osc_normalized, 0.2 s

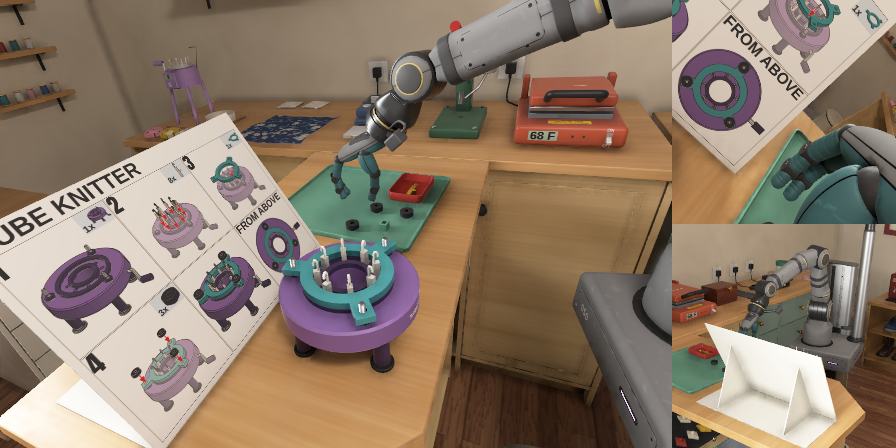R 534 -129 126, -1 0 -100, 96 -27 -1, 38, tips 13 14 104, 17 65 106, 4 65 105. Base. Camera 419 448 425, 23 -82 -52, -97 -20 -11

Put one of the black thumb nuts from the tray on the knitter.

[0.065, -0.151, -0.133, 0.001, -0.003, 0.102, 0.04, 0.000, 0.000, 0.000, 0.000, 0.000, 0.000, 0.000, 0.000, 0.000, 0.000, 0.000, 0.000]
